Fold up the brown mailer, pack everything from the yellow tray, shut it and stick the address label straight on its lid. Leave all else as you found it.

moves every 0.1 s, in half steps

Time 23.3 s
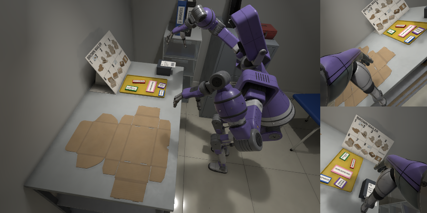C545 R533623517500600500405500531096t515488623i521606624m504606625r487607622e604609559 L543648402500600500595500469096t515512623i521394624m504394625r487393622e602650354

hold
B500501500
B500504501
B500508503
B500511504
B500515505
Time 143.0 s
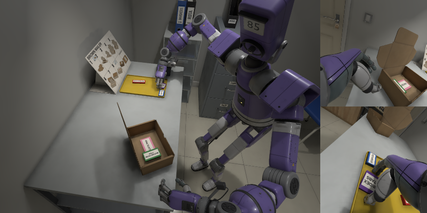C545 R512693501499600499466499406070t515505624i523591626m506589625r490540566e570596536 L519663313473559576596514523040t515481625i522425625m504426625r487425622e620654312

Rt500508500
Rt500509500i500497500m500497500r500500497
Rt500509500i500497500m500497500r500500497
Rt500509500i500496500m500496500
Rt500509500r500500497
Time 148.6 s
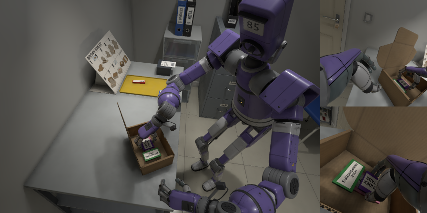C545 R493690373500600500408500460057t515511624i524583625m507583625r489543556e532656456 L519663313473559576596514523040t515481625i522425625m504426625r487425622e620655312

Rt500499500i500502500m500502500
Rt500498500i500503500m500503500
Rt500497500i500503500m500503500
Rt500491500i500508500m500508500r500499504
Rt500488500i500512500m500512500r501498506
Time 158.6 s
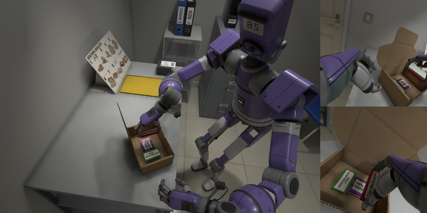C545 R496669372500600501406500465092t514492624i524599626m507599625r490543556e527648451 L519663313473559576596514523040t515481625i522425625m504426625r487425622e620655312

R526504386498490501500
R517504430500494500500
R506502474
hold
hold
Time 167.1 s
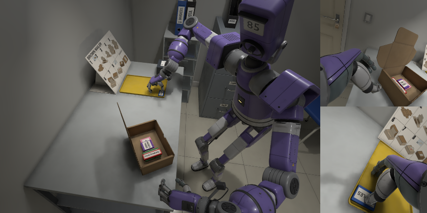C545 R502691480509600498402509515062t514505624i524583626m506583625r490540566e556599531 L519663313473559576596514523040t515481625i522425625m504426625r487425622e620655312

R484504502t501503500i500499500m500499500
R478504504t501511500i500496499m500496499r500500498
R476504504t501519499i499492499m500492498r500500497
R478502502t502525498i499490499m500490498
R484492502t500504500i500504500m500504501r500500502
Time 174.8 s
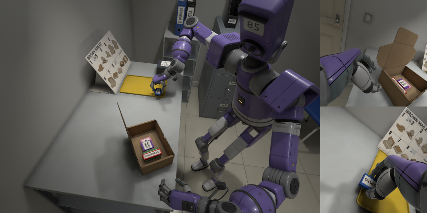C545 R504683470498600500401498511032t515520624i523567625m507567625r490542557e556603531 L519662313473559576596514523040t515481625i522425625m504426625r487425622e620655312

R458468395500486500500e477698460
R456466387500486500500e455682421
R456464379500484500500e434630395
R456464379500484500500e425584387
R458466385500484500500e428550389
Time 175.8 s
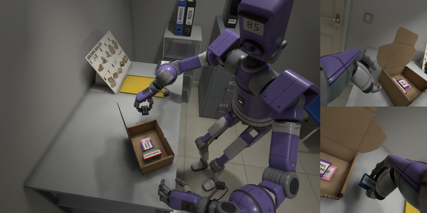C545 R487668410500600501402500482032t515520624i523567625m507567626r490542556e529648482 L519663313473559576596514523040t515481625i522425625m504426625r487425622e620655312

R522500385498480501500
R526506384498480501500e489502410
R527508379498482501500e492496407
R528506375500480500500
R526504384500482500500
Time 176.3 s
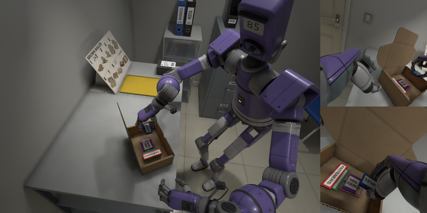C545 R493669379500600501406501465032t515520624i523567625m507567626r490542556e526648457 L519663313473559576596514523040t515481625i522425625m504426625r487425622e620654312

R515502424498488501500
R505500472
R500500500
hold
hold
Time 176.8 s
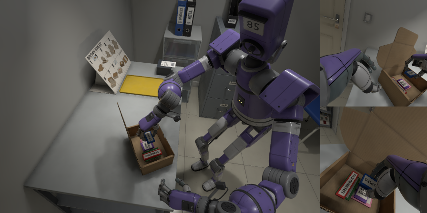C545 R495670369500600500408500461032t515520624i523567625m507567626r490542556e527648450 L519663313473559576596514523040t515481625i522425625m504426625r487425622e620654313

Rt501510499m499494498r500501499
R499518502
R497546505
R497566505
R498570501500498500500
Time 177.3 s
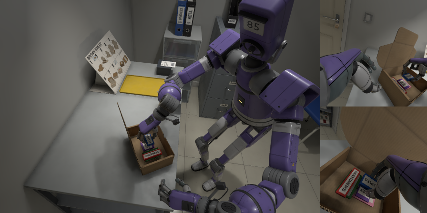C545 R494677370500600500408500461032t516520625i523567625m506567625r490543555e529651451 L519663313473559576596514523040t515481625i522425625m504426625r487425622e620654313

R499562498e511518510
R501546498
R499526498
hold
R500502500
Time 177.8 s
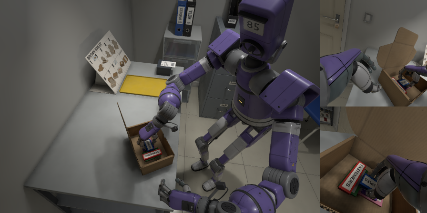C545 R494688369500600500408500460032t516520625i523567625m506567625r490543555e531654453 L519663313473559576596514523040t515481625i522425625m504426625r487425622e620654312

hold
hold
R500502500t500505499i500498500m500497499
R500504500t501500500i500499500m500499500
Rt500499500i500501500m500501500
R500492500t500499500i500502500m500502500
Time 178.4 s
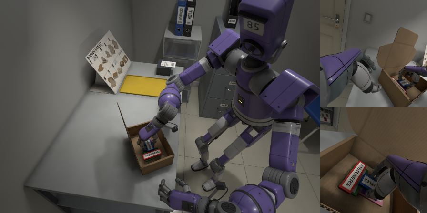C545 R494688369500600500408500460034t516518625i523568625m506567626r490543555e531654453 L519663313473559576596514523040t515481625i522425625m504426625r487425622e620654312

R500456500t500498500i500503500m500503500
R497420505t500497500i500503500m500503500
R494404516496500499500t499494500i500508500m500510500r500498504
R490414534491502496500t499497500r500497506
R481438563483502492500t499499500i500506500r500498508e486488566
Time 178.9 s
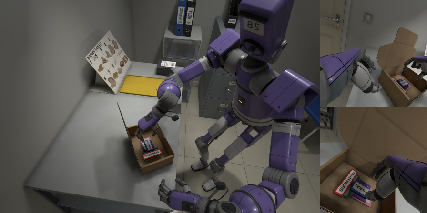C545 R493671372501600497408499460048t515514625i523576625m506577626r490541559e527649454 L519663313473559576596514523040t515481625i522425625m504426625r487425622e620654312

R475464587476500488500t500501500e497500600
R470480601472500487500r500500504e511508615
R468480601472502487500r500500503e519506615
R471480603472502487500
R470482601472502487500 L496498501
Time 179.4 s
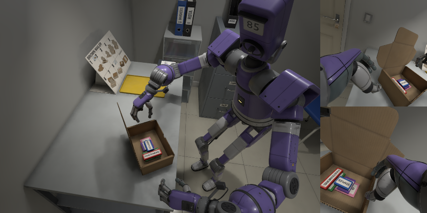C545 R487663396511596473408500461049t515515625i523578625m506579626r490540566e530650482 L519663313473559576596514523040t515481625i522425625m504426625r487425622e620655312

R462480599467502486500 L478486502503494497500
R449478583463502485500 L455474503506488492500
R428468556458502482500 L440468501508486492500
R411464525455502479500 L438466500506486492500
R405464502453502479500 L440466499506484492500
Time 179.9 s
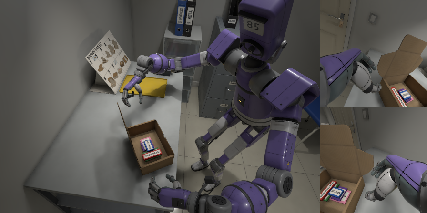C545 R472655413524578442407500462049t515515625i523578625m506579626r490541566e535648495 L508656313470557577594508532040t515481625i522425625m504426625r487425622e611651312

R409468491456504480500 L440464501506484492500
R423472473463504485500 L442466500506484492500
R439478458472502489500 L446468498506486492500
R466488465 L466482496
R490496484496502499500 L487494499502496499500
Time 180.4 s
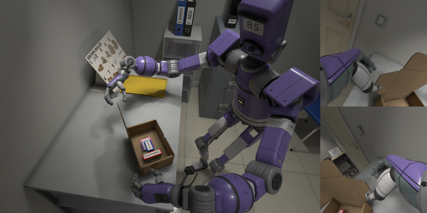C545 R454648406531555422407501463049t515515625i523578625m506579626r490541566e527646480 L494648313465555576590499543040t515481625i522425625m504426625r487425622e599645313

Rm500499500
hold
R500502500
hold
hold
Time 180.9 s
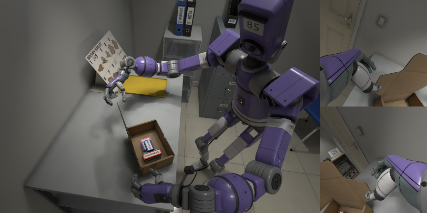C545 R454648406530554422407501464048t515515625i523578625m506578626r490541566e527646480 L494648313464554576590499544040t515481625i522425625m504426625r487425622e600646313

L501500498
hold
hold
hold
R507508480t500506500i500495500m500494500 L490508519500502500500t500494500i499505500m500505500r500505500
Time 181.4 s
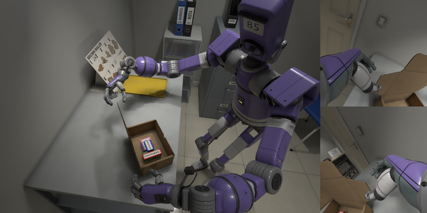C545 R454648406530554422407501464048t515515625i523578625m506578626r490541566e527646480 L494648313464554576590499544040t515481625i521426625m504426625r487425622e600645313

R517516461t500512500i500489500m500488500 L483514537
R519522454t500502499i500498500m500498499 L480518544i500505500m500505500r500505500
R513518464t500510498i500495499m500495498r500500499 L485516537t500499500i500501500m499500500r500505500
R509512477t500502500i500497500m500497500r500499500 L491510523t500493498i500504499m500502499
L496504509t500498500i500502500m500502500r500502500
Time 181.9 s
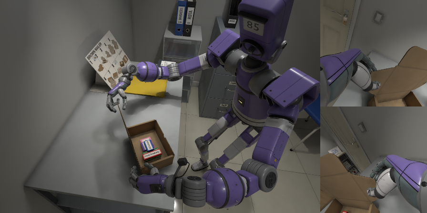C545 R457652397531554422407501464028t515525624i523569625m506568625r490540566e529650476 L490652321464554576590499543025t515472624i521432625m504431625r487433622e598648316

Rt500502501i500497501 Lt500495499i500503500m500501500
Rt500510498i500495499m500496499r500501499 Lt501490498i500506499m500503500
Rt500502500i500498500m500499500r500501500 Lt500499500i500501500m500500501
Lt500504501m500501500
hold
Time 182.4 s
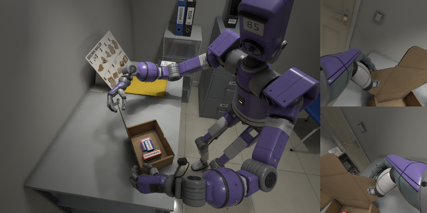C545 R457652397530554422407501464023t515528624i523566626m506566625r490541566e529650476 L490652322464554576590499543022t515470624i521435625m504433625r487433622e598649316

hold
L500498500
hold
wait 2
Rt500505500i500494500m500495500 Lt500495500i500504500m500504500r500505500
hold
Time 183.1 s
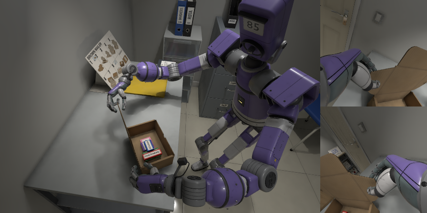C545 R457652397530554422407501464022t515528625i523565626m506565626r490541566e529650476 L490652322464554576590499543022t515472624i521435625m504434625r487434622e598648316

Rt500505500i500494500m500495500 Li500505500m500504500r500505500
Rt500505500i500494500m500495500 Lt500496500i500505500m500504500r500505500
Rt500505500i500494500m500495500 Lt500496500i500505500m500504500r500505500
Rt500505500i500494500m500495500 Lt500496500i500505500m500504500r500505500
Rt500505500i500494500m500494500 Lt500496500i500505500m500505500r500505500
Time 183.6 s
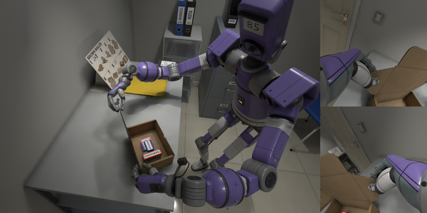C545 R457652397530554422407501464004t515536625i524555626m506557626r490541566e529650476 L490652322464554576590499543008t516465624i521443625m504441625r487443622e598648316

Rt500505500m500495500 Lt499496500i500505500m500505500r500505500
Rt500502499i500497499m500499499 Lt499496500i500506500m500505500r500505500
Rt500508497i499495498m500498498r500500499 Lt500495500i500502500m500505500
Rt501515494i498492496m500495496r500500497 Lt500497499i500503499m500500499r500504500
Rt502519492i498492496m500494496 Lt501490496i499505497m500501499r500503499
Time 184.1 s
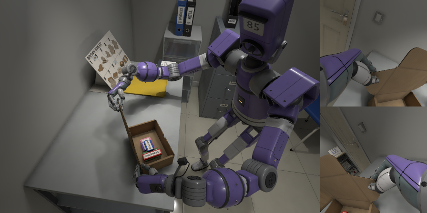C545 R457652397530554422407501464000t515537625i524551626m506552624r490541565e529650476 L490652322464554576590499543000t515462625i521447626m504447625r487448622e598648316

Ri498493497m500495498r500500497 Lt502484493i499509496m500502498
Ri498493497r500500497 Lt502482493i499510496m500503499r501504498
Rt502518494i498493497
Ri498493497r500500497
R505500503502510499500 L505502503499490498500
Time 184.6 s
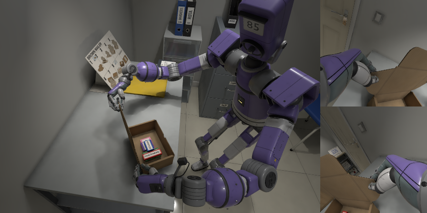C545 R457652397531554422407501464000t515538625i524551626m506551624r490541560e529650476 L490652322464554576590499543000t515461624i521448625m504447624r487449622e598648316

R516500504502530499500t502518493i498494497m499497498r500501497 L515502509499470498500
R528500505500544500500 L525502516499456498500
R533500502500548500500 L526500522500450500500
R534500495500548500500i498494497m500495498r500501498 L523500525500450500500
R535498491501546502500 L520500528502450499500
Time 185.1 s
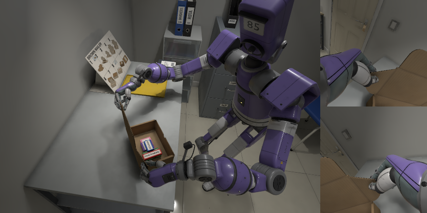C545 R462652398502556417400502499000t514538624i523551626m506552624r490542557e537657484 L495651324441556558570500572000t515461624i521448625m504447625r487448622e610656316

R540498486501548502500 L517500535502450499500
R541498481500548500500 L514500540501450502500
R542498472498548501500 L511500549501448502500
R542500464498546501500 L507500558502448499500
R542502454500544500500i499492496m499497498r500501500 L499500566502452499500
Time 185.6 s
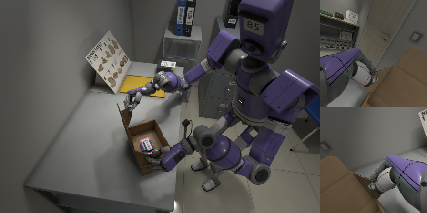C545 R470651394466555424409501541000t516538624i523552626m506550624r490543556e546669471 L498651333421555526531500595000t516460624i521446626m504448624r488451621e605668332

R539502444502538499500e515514407 L486500568500460500500t501484494m501503499r500501500e438516578
R539508453497526505500e515510447 L495506561497470505500e464514561
R544520478491508515500t499519493i498491496m501500500e533522508 L519518551493484514500t498485494e516526537
R551534499489492521500 L543530545491494521500e560538524
R553542507488484526500 L551538538490500523500e581538516
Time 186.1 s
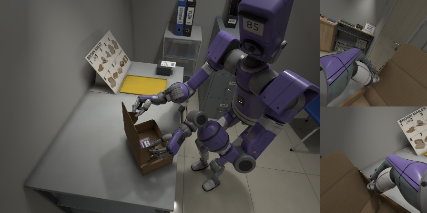C545 R479653390446547430419495559002t519536625i525555627m506551624r490543556e553675465 L502653343412548501505506600003t518460624i521440627m504444626r488452621e604674345

R545548507488480526500 L546544534488502526500t497486495i499518494m500507496r500501500e585532511
R535556507488480526500 L539550531488502524500e585524509
R527564509488480526500t497520493i497487495m499497499 L536560528486504524500e584516507
R521564511490480525500 L529564524484506525500e575510503
R518556506494482518500 L519556518486508518500
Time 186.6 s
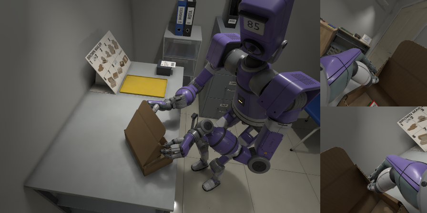C545 R487664395446525420416480550003t517535625i526556627m506551624r490543556e571679482 L513664349403525495500520598004t515461624i521440628m504445625r488453621e625680347

R510532497 L505532513
R504514491t499521492m500499499 L498514509500506500500
hold
hold
R503506489502494499500t500518494i496489496m500499500 L495506505t500486495i500517494m500505498r500501500
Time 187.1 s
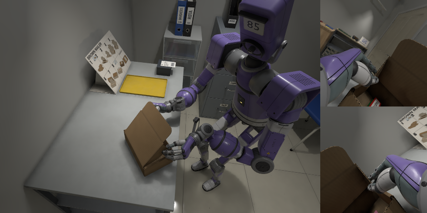C545 R488668396448521418415478548003t516535625i526556627m506551624r490543556e575680484 L515667349402521495500523597004t514462625i521440628m504445625r488453621e628680347

Rt500508498i498495499m500499500 Lt500489496i500516494m500504498
Rt500499500i500501500m500501500 Lt500491497i499515495m500503499r500499500
Rt500499500 Lt499492497i498514495m500502499r500499500
Rt499499500i500501500m500502500 Li499513496m500501500
Rt499499499i500502500m500503500 Lt499492498
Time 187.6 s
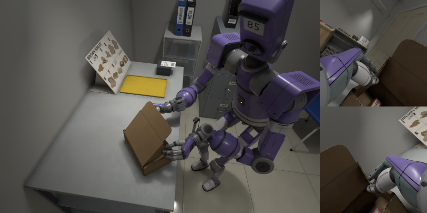C545 R489668395449521417414478547010t516531626i526559628m506552624r490543556e575680484 L515667350402521496501522597004t514463625i522441627m504446625r488453621e628680347

Rt499498499i500505500m500505500 Lt500493498i499512496
Rt499494498i499511498m500511501r500498504
Rt499488498i498515495m500516501r500499505
Rt499488499i499520494m500517501r500499505
Rt500494500i498519494r500499505
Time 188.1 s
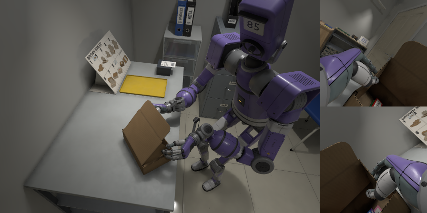C545 R489668394450522416414478546041t515519624i524578623m506571625r490542561e574680484 L514667350402522497502522597003t514463625i521442627m504446625r488453621e628680347

Ri499514497r500499505
Ri500499501r500499504
Rt500501500i501491504m500501501r500499502
Ri501489504 Lt501494498m501500500
hold
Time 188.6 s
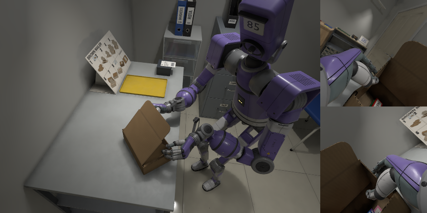C545 R489668394450522417414478546043t515519624i524578625m506575626r490540566e574679484 L514667350402522497502522597004t515463624i521442627m504446625r488453621e628680347

Ri500494500m500499500
Ri500495500
Ri500495500
hold
R504500501
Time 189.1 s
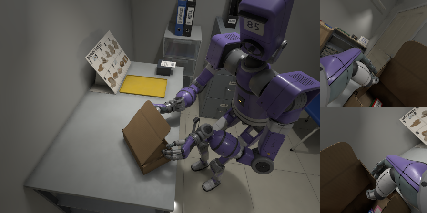C545 R489668394450522417414478546041t515519624i524575626m506575626r490540566e574679484 L514667350402522497502522597003t515462624i521442627m505446625r488453621e628680347

R521496515i499496499
R540492533
R553486546e541490554
R554486556500496500500e538478569
R521486565500478500500e500446603
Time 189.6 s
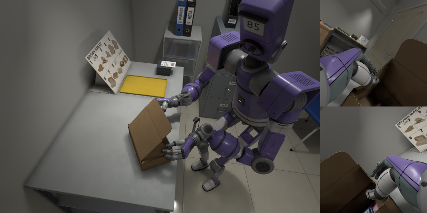C545 R500666405452522415413478544039t515519624i523572625m506575626r490540566e582677494 L514668350402522497502522597002t516462624i521444626m505446625r488453621e628680347

R482486573502458499500i500501500e455408631
R453480574512446497500i500502500e414366638
R446472562522444496500i500503500e397342611
R456466536526460497500e401350573
R471472514528476497500e417374538
